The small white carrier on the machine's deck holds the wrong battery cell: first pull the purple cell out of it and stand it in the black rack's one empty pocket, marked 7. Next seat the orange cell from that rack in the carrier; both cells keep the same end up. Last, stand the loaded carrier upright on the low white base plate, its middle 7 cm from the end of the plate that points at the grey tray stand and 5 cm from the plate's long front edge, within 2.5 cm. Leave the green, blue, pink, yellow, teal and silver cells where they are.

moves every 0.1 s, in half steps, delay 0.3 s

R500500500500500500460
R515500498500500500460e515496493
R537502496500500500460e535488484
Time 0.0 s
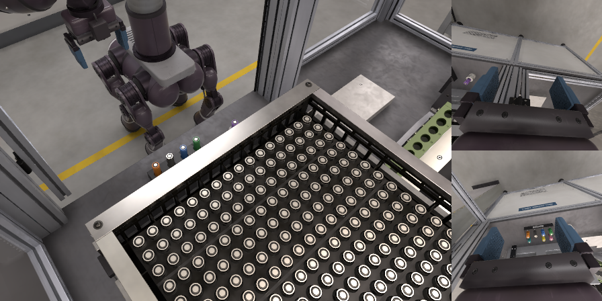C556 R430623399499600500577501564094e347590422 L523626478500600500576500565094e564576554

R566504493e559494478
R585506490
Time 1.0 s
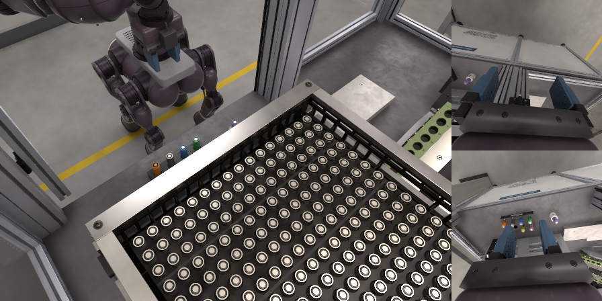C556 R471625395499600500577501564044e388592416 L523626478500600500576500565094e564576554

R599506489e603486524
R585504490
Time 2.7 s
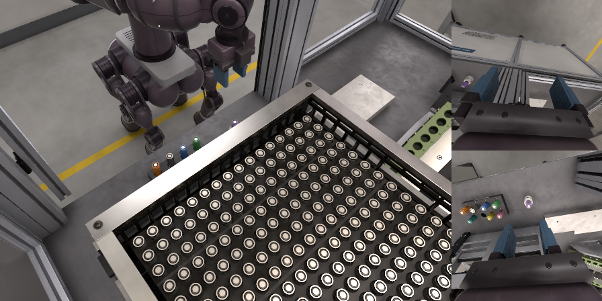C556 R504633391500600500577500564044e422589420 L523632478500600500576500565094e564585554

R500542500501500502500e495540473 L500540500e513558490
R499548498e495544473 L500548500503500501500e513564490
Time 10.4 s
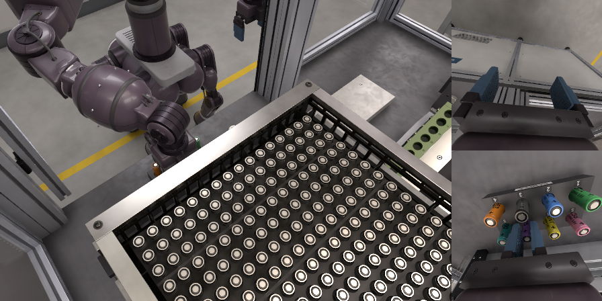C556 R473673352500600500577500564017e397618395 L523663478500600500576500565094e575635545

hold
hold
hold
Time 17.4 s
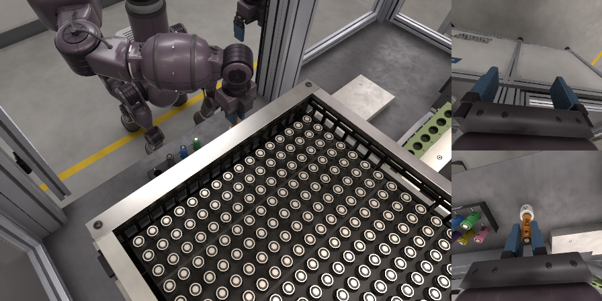C556 R508666388500600501577499564017e421619398 L523663478500600500576500565094e575635544

R500534500
R500520500
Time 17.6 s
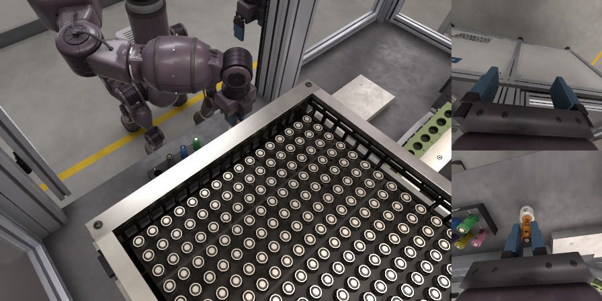C556 R508668388500600501577500564017e421620398 L523663478500600500576500564094e575635544

R500504500
hold
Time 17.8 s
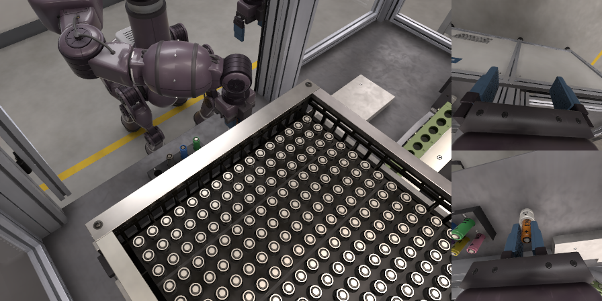C556 R508672388500600501577500564017e421621398 L523663478500600500576500565094e575635545

hold
R500500500500500500537
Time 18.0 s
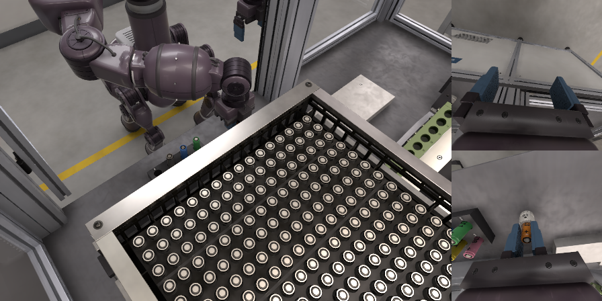C556 R508674388500600501577500564017e421623399 L523663478500600500576500565094e575635544

hold
hold
hold
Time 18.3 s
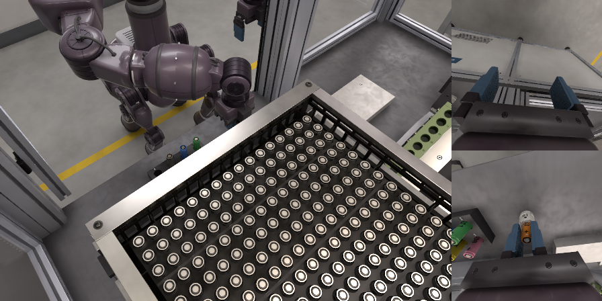C556 R508674388500600501577500564017e421623399 L523663478500600500576500565094e575635545

hold
hold
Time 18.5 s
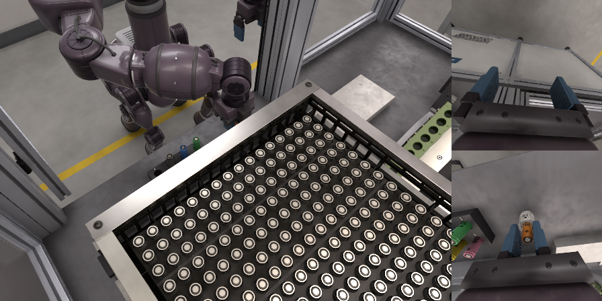C556 R508674388500600501577500564031e421623399 L523663478500600500576500565094e575635545

hold
R502504499492500495500
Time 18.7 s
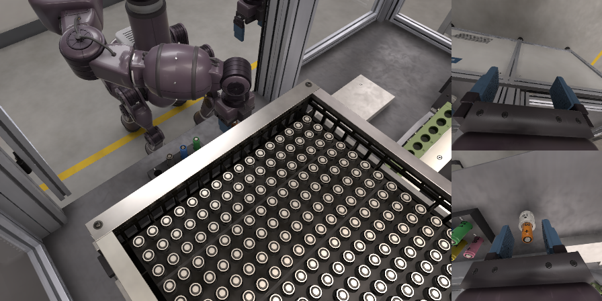C556 R508674388500600501577500564054e421623399 L523663478500600500576500565094e575635545

R502510496486500488500
R502514496477500481500
R503516493472500477500
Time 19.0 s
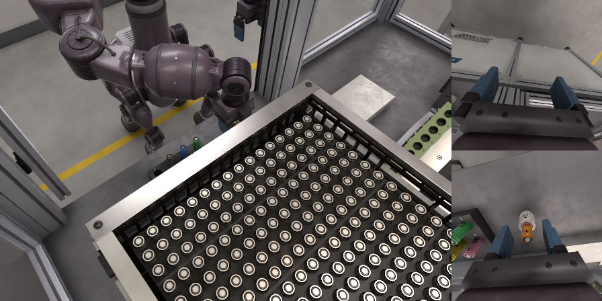C556 R508674388500600501577500564054e421623399 L523663478500600500576500565094e575635545

R504516495472500477500
R504516495474500476500
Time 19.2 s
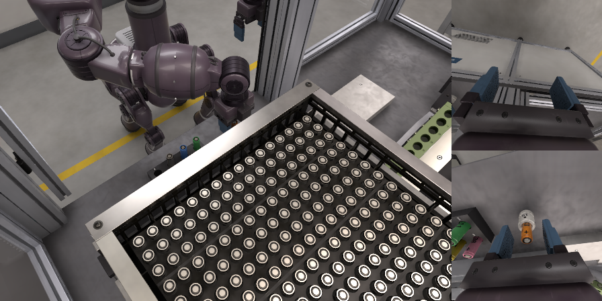C556 R508675388504600495577500564054e420623398 L523663478500600500576500564094e575635544

R504514495474500476500
R502512496475500478500
